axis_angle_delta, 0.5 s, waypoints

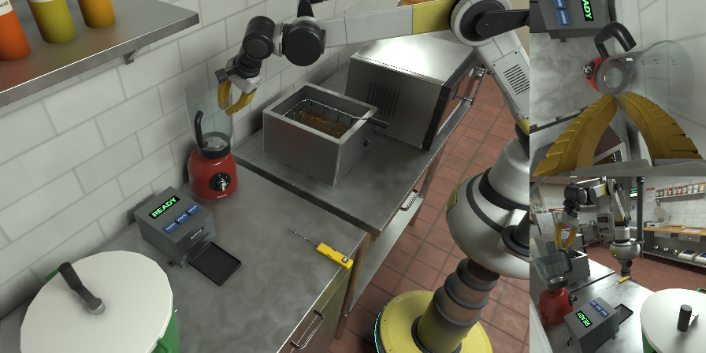R 761 342 1255, 46 2 -89, 89 3 46, 3. Camera 109 992 1838, 46 -58 -68, -79 -62 -1

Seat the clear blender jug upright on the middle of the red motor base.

position: 2.7 -1.9 -1.8; rotation: 0.01 -0.49 -0.87 2.7; gripper: 0.0
